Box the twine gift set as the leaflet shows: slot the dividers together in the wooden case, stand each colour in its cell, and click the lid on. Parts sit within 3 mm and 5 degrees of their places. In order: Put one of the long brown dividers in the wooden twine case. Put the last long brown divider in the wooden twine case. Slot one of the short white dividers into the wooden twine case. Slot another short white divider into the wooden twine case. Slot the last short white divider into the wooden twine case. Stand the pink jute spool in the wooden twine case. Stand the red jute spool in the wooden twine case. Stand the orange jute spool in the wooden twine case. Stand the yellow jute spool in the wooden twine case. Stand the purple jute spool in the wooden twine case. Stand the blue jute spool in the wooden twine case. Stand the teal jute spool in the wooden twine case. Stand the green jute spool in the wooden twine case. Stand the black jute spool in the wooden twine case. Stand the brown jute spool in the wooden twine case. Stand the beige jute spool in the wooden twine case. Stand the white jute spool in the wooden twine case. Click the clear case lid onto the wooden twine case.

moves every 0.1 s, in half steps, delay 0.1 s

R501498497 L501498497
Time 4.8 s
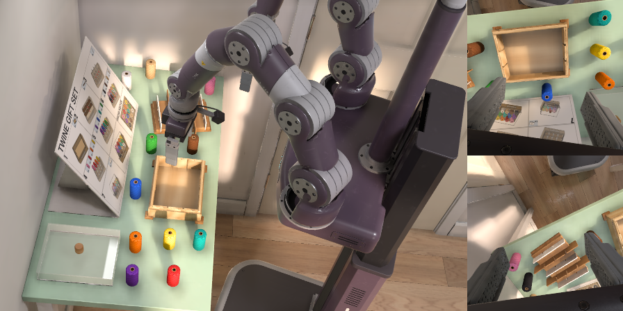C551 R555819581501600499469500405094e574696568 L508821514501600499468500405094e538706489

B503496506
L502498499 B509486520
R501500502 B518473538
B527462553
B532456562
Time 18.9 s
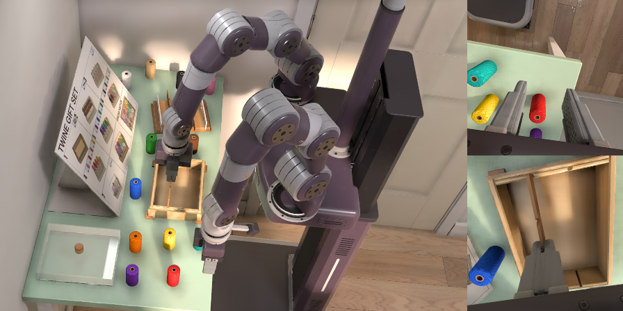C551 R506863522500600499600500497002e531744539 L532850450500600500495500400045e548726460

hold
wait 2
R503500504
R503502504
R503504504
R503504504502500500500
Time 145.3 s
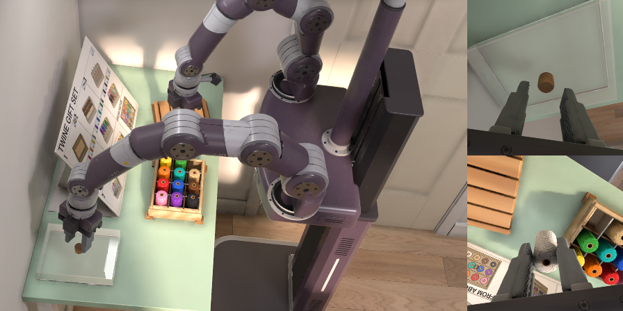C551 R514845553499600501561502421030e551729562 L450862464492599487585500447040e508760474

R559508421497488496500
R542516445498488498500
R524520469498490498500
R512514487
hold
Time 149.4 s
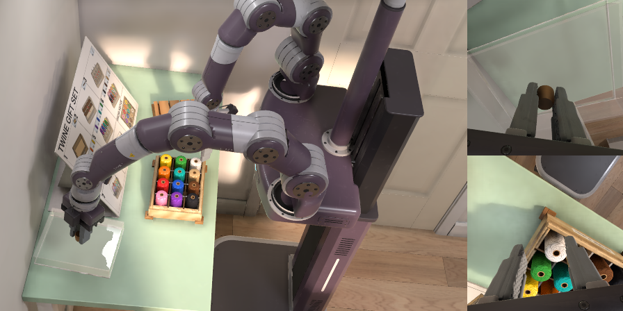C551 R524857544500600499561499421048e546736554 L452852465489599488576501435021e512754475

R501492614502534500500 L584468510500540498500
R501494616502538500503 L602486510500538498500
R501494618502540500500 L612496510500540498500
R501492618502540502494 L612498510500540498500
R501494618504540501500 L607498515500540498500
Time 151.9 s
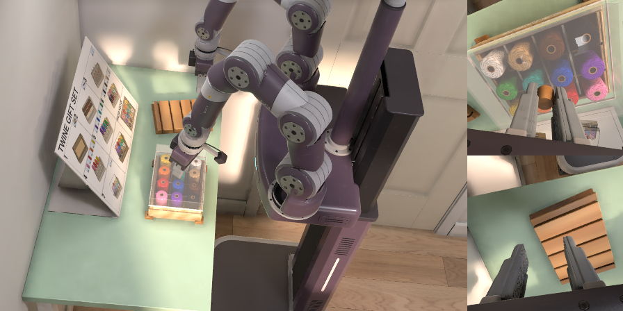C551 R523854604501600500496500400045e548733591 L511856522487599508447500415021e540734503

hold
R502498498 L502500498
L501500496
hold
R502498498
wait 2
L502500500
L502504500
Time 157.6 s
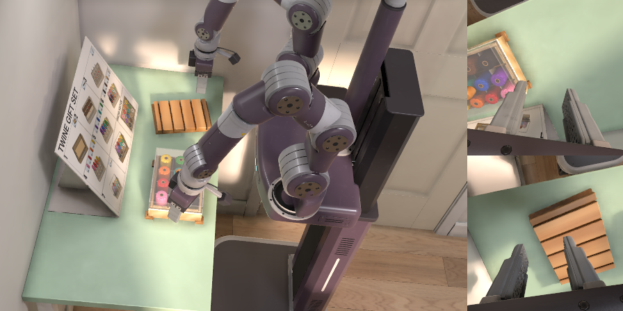C551 R523854603501600500496500400045e548733591 L511838478487599509447500415046e556722476

done
